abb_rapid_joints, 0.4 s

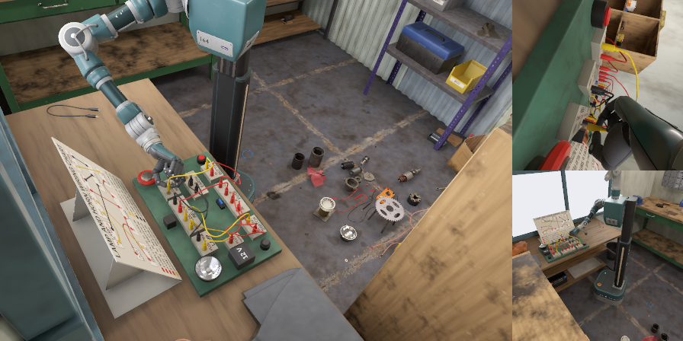R joints 68 33 -113 100 -74 -17 70, 511 102 855, 80 42 -42, -42 90 9, 1, tips 18 34 106, 19 56 108, 7 45 63, -10 43 56, -22 42 51. Torso joints 727. Base. Camera 1112 546 1791, -64 -19 -74, -43 89 14
MoveAbsJ [67.6,33.1,-113.0,100.0,-73.7,-17.0,70.2], vmax, fine, tool0;
g_MoveTo 1.3;
Set_thumb [17.7,34.2,106.3];
Set_index [18.8,55.8,108.1];
Set_middle [6.6,45.4,63.3];
Set_ring [-9.7,42.9,56.1];
Set_little [-22.2,41.6,51.3];
Set_torso [727.1];
Set_base [0.0,0.0,0.0];

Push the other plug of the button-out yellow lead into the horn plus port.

MoveAbsJ [67.1,32.9,-112.7,99.5,-74.6,-16.8,70.8], vmax, fine, tool0;
g_MoveTo 0.3;
Set_thumb [18.4,39.4,104.1];
Set_index [19.8,50.3,105.1];
Set_middle [6.6,45.3,63.4];
Set_ring [-9.8,43.0,55.9];
Set_little [-21.9,41.5,51.6];
